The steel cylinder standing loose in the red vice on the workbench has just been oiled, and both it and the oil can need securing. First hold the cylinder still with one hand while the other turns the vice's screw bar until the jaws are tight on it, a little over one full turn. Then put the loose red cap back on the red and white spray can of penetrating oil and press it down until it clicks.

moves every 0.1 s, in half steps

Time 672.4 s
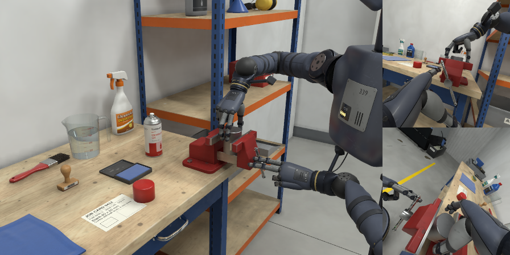C521 R532608520500600500442500419086t515497624i524597626m506597625r490540566l479539559e586567608 L566635500470549582591542508096t515512623i526362603m504354609r491467567l480466563e611632383

Rt500512500i500489500m501488500
Rt500511500i500489500m500488500
Rt500511500i500490500m500488500
Rt500501500i500501500m500499500
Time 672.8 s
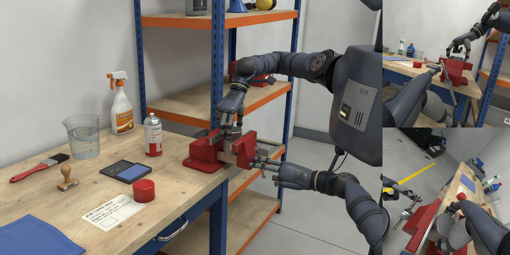C521 R532608520500600500442500419060t515509625i524585626m506583625r490540566l479539559e586567608 L566635500470549582591542508096t515512623i526362603m504354609r491467567l480466563e611632383

Rt500508500i500497500m500497500r500500499l500500499
Rt501518498i499493499m500492498r500500497l500500498
Rt502529495i499485499m499486497l500500497
Rr500500497
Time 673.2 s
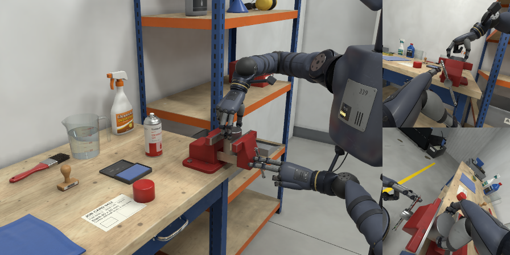C521 R532608520500600500442500419054t515513625i523582625m506582625r490540564l479539558e586567608 L566635500470549582591542508096t515512623i526362603m504354609r491467567l480466563e611632383

Rt502530493i499485498m500484496r500500497l501501498
Rr500500497l501501498
Rr500500497l501501498
R501500498t501529494i499486498r500500497l500500498
hold
Rt501526495i499489498m500487497r500501497l500500498
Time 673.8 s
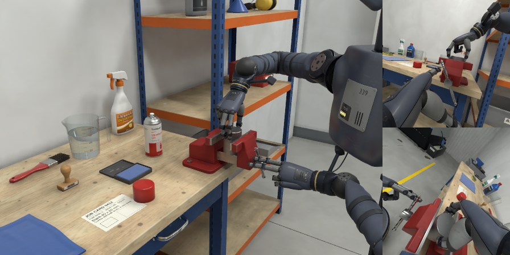C521 R532608520500600500441500419053t515513624i524581625m506581625r490540559l479540554e586567608 L566635500470549582591542508096t515512623i526362603m504354609r491467567l480466563e611632383

Rt501524496i499490499m500488498l500501498
Rt501521497i499491499m500489498
Rt500520497r500501499l500501499 L501494503
Rl500501499 L503490505
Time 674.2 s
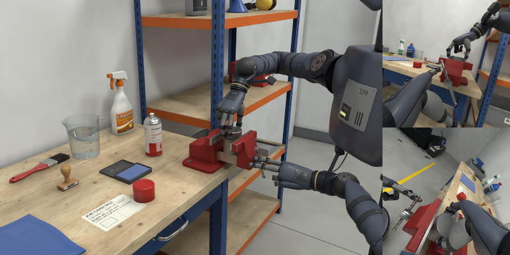C521 R532608520500600500441500419054t515513624i523581625m506581625r490541557l478541552e586567608 L566634500470549582591542508096t515512623i526362603m504354609r491467567l480466563e611632383

Rt501522496r499501499 L505486506
Rt501525496i499489499m500487498r499501499 L508486509
Rt501526495m500487497r499502499 L509484511
Rt501527495i499488499m499486497 L510484514
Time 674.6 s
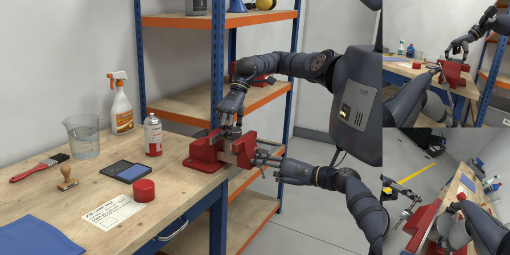C521 R532608520500600500441500419053t515513624i523581625m506581625r490542556l478542551e586567608 L567632501470549582591541508096t515512623i523362603m504354609r491467567l480466563e611633385

R500500500r500501500 L512482516i505500500
L514482521i509500500
L516484524i511500500e494508525
L519488527i513502501
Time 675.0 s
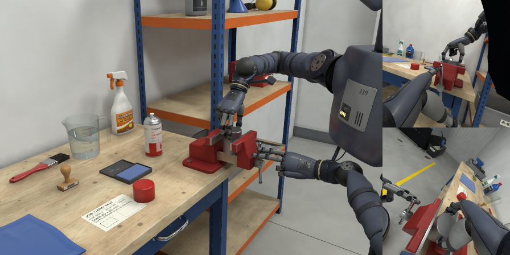C521 R532608520500600500442500419053t515513624i523581625m505581625r490543556l478542551e586567608 L570628505470549582591541509096t515512623i527360601m504354609r491467567l480466563e611635390

Rt501525496i500489499m501487498 L518492529i510504503
R500500500 L520496529i505504504
L520502529i497505505
L520504529i490504503
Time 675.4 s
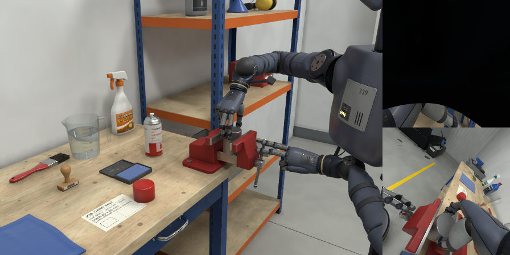C521 R532608520500600500441500419053t515512624i524581625m506581626r490543556l478542551e586567608 L573627511470549582591541509096t515512623i532361602m504354609r491467567l480466563e613637396

R500500500t500524496i499490499m500488497 L520510529i487501500e504508526
L519516527i487502500
Rt500523496i499491499m500489497 L516520524i490503502
R500500500 L514522521i497505505m501500500
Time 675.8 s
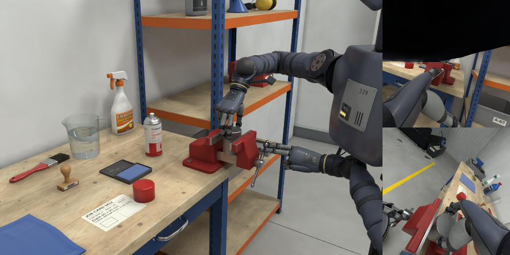C521 R532608520500600500441500419054t515512624i524581625m506581625r490543556l478542551e586567608 L577630517470549582590542509096t515512623i518360600m504353608r491467567l480466563e615639402

Rt501524496 L513526519i506505507
Rt501525496i499490499m500488498 L513528519i513506507m502502502
R500500500 L510530514i512507507m501504504
Rt501526495m500487497 L509528511i512506504m500507506
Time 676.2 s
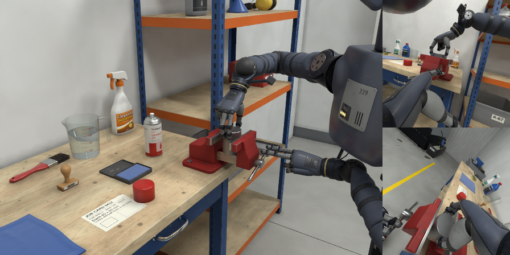C521 R531608520500600500441500419054t515513624i524581625m506581625r490543556l478542551e586567608 L580635520469549582590542509096t515512623i529365606m506350605r491467567l480466563e617640404

R500500500i499489499 L506526506i507501500m498510509e499500502
L505522504i500496496m495513511
L502516501i493494495m493514512
R500500500 Li492496496m491512509
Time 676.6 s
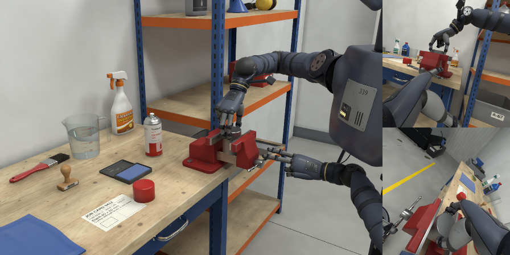C521 R531608520500600500441500419053t515513624i524581625m506581625r490543556l478542551e586567608 L580638521469549582590543508096t515512623i533365606m506356611r491467567l480466563e618640404

Rt501524496 Lm491507505
Li497499499m493498497
Li499499500m497489490
Lm503487488
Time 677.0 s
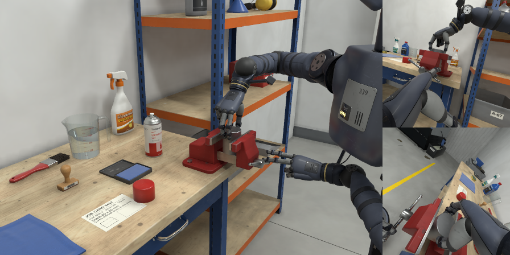C521 R531608520500600500441500419053t515513624i524581625m507581625r490543556l478542551e586567608 L581639521470549582590542508096t515512623i526361602m499358612r491467567l480466563e617640404

Lm509486486
L500502500m508495495
L499508502m503503503
L499514502m499507507
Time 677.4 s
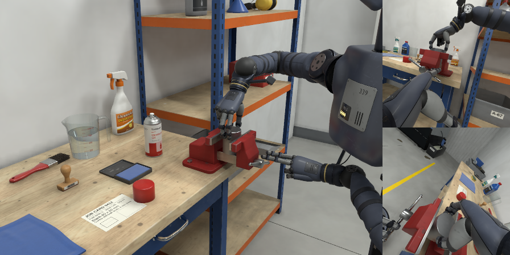C521 R531608520500600500441500419053t515513624i524581625m507581625r490543556l478542551e586567608 L580640521470549582591542508096t515512623i526361603m506348602r491467567l480466563e618640404

L500518500m498505506
L499522497
L495526494m497503504
L494532492m493508507
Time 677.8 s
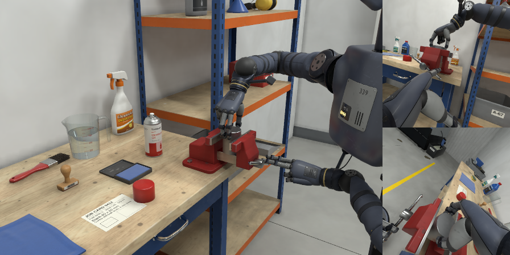C521 R531608520500600500441500419053t515513624i524581625m507581625r490543556l478542551e586567608 L580644521470549582590543508096t515512623i526361603m509349605r491467567l480466563e618640404

L491536489m488509508e493498489
R500500500 L488536486m486508506
L483532480m486507504
R500500500 L482528476m487504500
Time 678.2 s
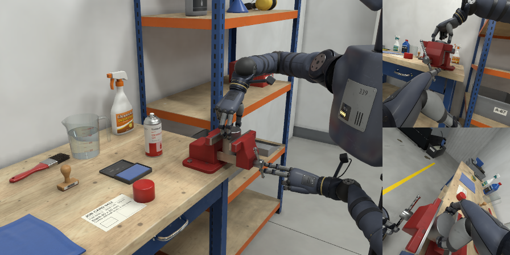C521 R531608520500600500441500419053t515513624i524581625m507581625r490543556l478542551e586567608 L578651519470549582590543507096t515512623i526361603m501358613r491467567l480466563e617639401

L481524473m491497496
L478518470m498489490
R500500500 L477512468m507487490
L477506468m514488489
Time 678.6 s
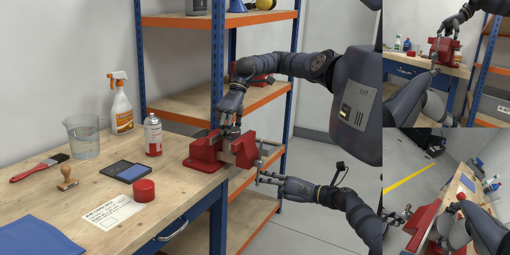C521 R531608520500600500441500419053t515513624i524581625m507581625r490543556l478542551e586567608 L574655513471549582590542507096t515512623i526361603m499354609r491467567l480466563e616637396

L476500469m515491490e486488472
R500500500 L476494469m514493492
L476490469m506496495
L478484470m495498499
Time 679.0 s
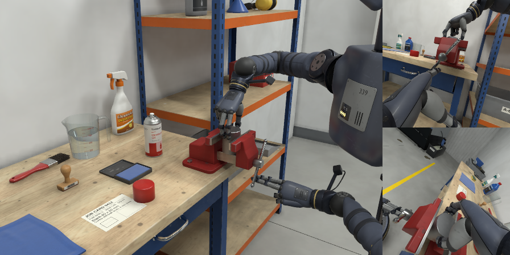C521 R531608520500600500441500419053t515513624i524581625m507581625r490543556l478542551e586566608 L570655507471549582591541507096t515512623i526362603m515349604r491467567l480466563e613635390

L480480471m485499499
L483476474m487494493
R500500500 L482474476m492492491
L483468480i499494494m495493492
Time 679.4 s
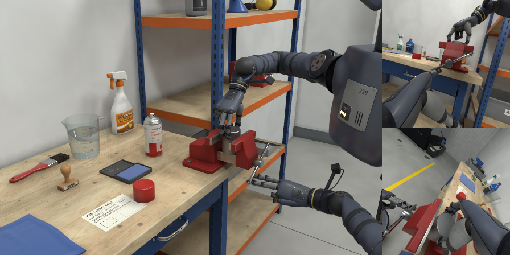C521 R531608520500600500441500419053t515513624i524581625m507581625r490543556l478542551e586566608 L566651502471550582591541507096t515512623i526364606m502351607r491467567l480466563e612633385

L486466483i499494494m495496495e486490485
R500500500 L489466488m493499498
L492466491i502495494
R500500500 L497466497i505495494
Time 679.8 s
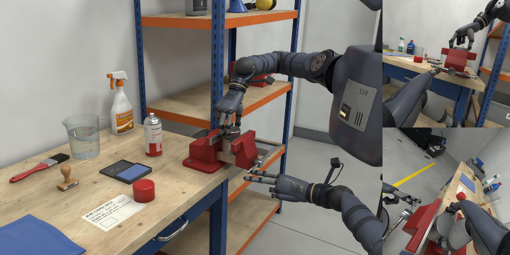C521 R531608520500600500441500419053t515513624i524581625m507581625r490543556l478542551e586566608 L564644499471550582591541508096t515512623i522364605m495346601r491467567l480466563e609631382

L498470499i508495494
L499474502i511493492
R500500500 L501476503i513493492
L503480503i512495493
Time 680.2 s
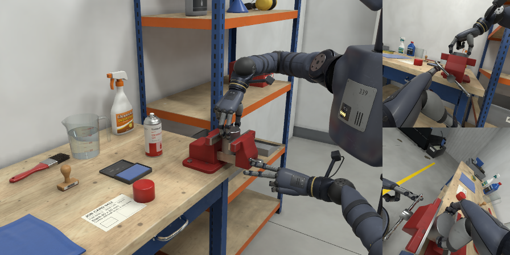C521 R531608521500600500441500419053t515513624i524581625m507581625r490543556l478542551e586566608 L564639499470549582591541508096t515512623i527360601m494346601r491467567l480466563e608631382

L503484503i507499498
L503490503i500504504
hold
Li499503504
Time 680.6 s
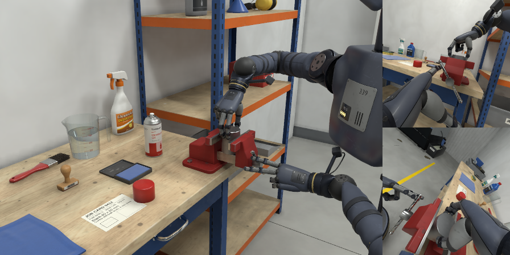C521 R531608521500600500441500419053t515513624i524581625m507581625r490543556l478542551e586566608 L564636500470549582591541508096t515512623i532360600m494346601r491467567l480466563e608631383

hold
Li501502502
L502498501e491498501
L501494503i501502502
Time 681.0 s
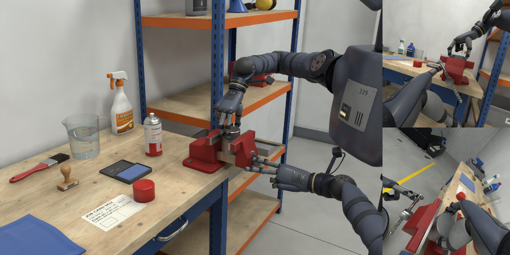C521 R531608521500600500441500419053t515513624i524581625m507581625r490543556l478542551e586566608 L564636500470549582591542508096t515512623i532362602m494346601r491467567l480466563e607631383

L503490505
R500500500 L505488506i501502502
L504488508
L504488508
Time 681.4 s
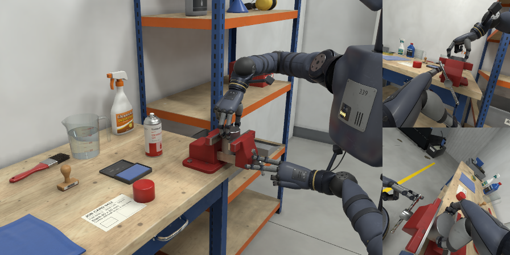C521 R531608521500600500441500419053t515513624i524581626m507581625r490543556l478542551e586567608 L565634501470549582591541508096t515512623i529363604m494346601r491467567l480466563e607631384

L504490508
L505492506
L505492506
L504492508
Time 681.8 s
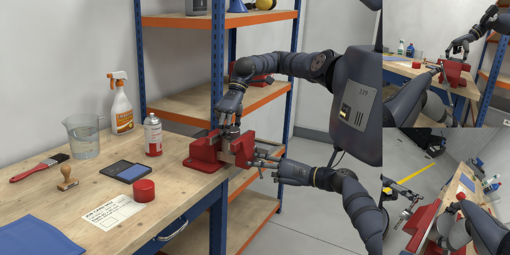C521 R531608521500600500441500419053t515513624i524581626m507581625r490543556l478542551e586567608 L565633502470549582591541508096t515512623i529363605m494346601r491467567l480466563e607632385

L506492508
L508492509
L508492509
L506492508
